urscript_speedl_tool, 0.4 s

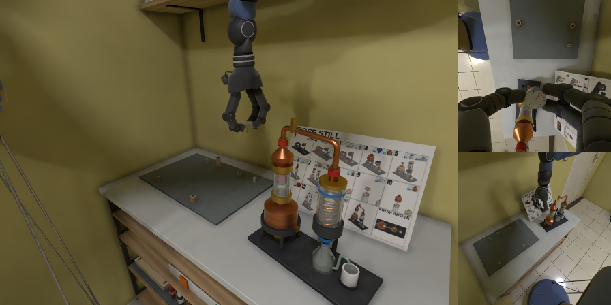R 42 213 692, 2 100 1, 73 -2 68, 25, tips 0 -25 158, 15 22 160, -15 23 160. Base. Camera 535, -2 38 92, 100 5 0

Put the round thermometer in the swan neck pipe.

speedl(in_tool([-0.116, -0.053, -0.126, 0.01, 0.00, 0.10]), a=5)
rq_move(237)
set_thumb([0.000, 0.000, 0.000])
set_index([0.000, 0.000, 0.000])
set_middle([0.000, 0.000, 0.000])
set_base([0.000, 0.000, 0.000])
